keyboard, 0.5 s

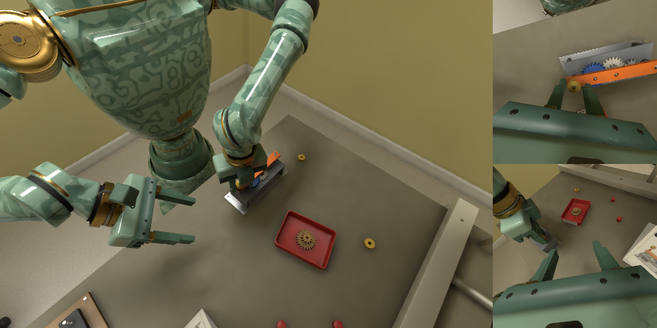R -113 413 161, 77 64 8, 11 0 -99, 66. L -13 499 287, 1 100 0, 94 -1 35, 33. Base. Camera 588, 0 82 58, 100 0 0

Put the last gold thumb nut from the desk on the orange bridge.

L> d47 r38 w36 q33
